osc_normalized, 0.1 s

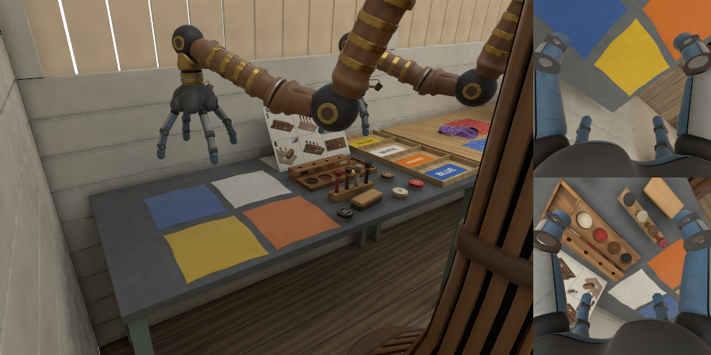R 584 -59 262, 0 0 -100, 0 100 0, 195, tips 0 -110 179, 109 0 179, 0 109 179, -109 0 179. L 558 526 298, 0 0 -100, 0 -100 0, 195, tips 0 110 179, 110 0 179, 0 -110 179, -110 0 179. Base. Camera -364 844 640, 78 -46 -42, -51 -86 -1

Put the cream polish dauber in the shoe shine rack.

[-0.013, 0.000, -0.017, 0.000, -0.001, -0.028, -0.86, 0.000, 0.038, 0.000, -0.037, 0.000, 0.000, 0.000, -0.037, 0.000, 0.037, 0.000, 0.000, 0.000, 0.000, 0.000, 0.000, 0.000, 0.000, -1.00, 0.000, 0.000, 0.000, 0.000, 0.000, 0.000, 0.000, 0.000, 0.000, 0.000, 0.000, 0.000, 0.000, 0.000, 0.000]
